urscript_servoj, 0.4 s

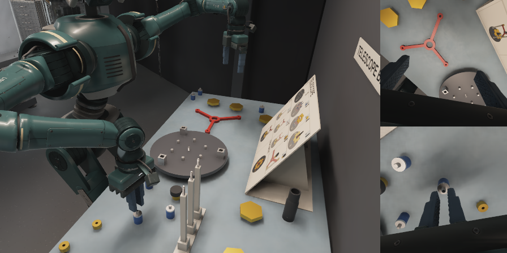R joints 103 78 -123 127 -101 73 -115, 331 -327 866, 1 -1 -100, -25 -97 1, 15. L joints 124 56 -113 103 -70 92 -96, 439 281 1069, 0 0 -100, 65 -76 0, 110. Torso joints 386. Base. Camera 622 -753 1382, -28 82 -50, 94 33 1
servoj([1.7962, 1.3642, -2.1443, 2.2164, -1.7649, 1.2673, -2.0138]) # right
rq_move(221) # right
servoj([2.1659, 0.9771, -1.9679, 1.8028, -1.2298, 1.6020, -1.6734]) # left
rq_move(0) # left
set_torso([0.386])
set_base([0.000, 0.000, 0.0000])

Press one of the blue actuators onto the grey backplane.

servoj([1.7329, 1.3397, -2.1677, 2.1870, -1.8180, 1.1980, -1.9986]) # right
servoj([2.1653, 0.9759, -1.9681, 1.8016, -1.2295, 1.6020, -1.6736]) # left
